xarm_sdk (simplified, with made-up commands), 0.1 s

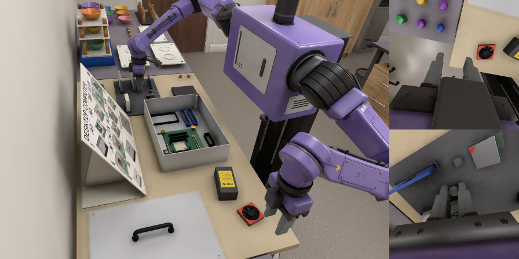R 369 -490 29, 0 0 -100, 36 93 0, 19. L 280 419 170, 0 0 -100, -7 -100 0, 40. Base. Camera 652 685 740, -35 -70 -62, -92 39 8
right.set_servo_cartesian([368.7, -489.6, 28.9, 180.0, 0.0, 159.0])
right.set_gripper_position(172)
left.set_servo_cartesian([279.9, 419.3, 170.3, 179.9, -0.1, -3.9])
left.set_gripper_position(359)
base.move(0.0, 0.0, 0.0)

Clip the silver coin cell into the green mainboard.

right.set_servo_cartesian([367.8, -490.2, 58.8, 179.9, 0.0, 158.9])
right.set_gripper_position(161)
left.set_servo_cartesian([279.9, 419.9, 170.1, 179.8, -0.1, -4.0])
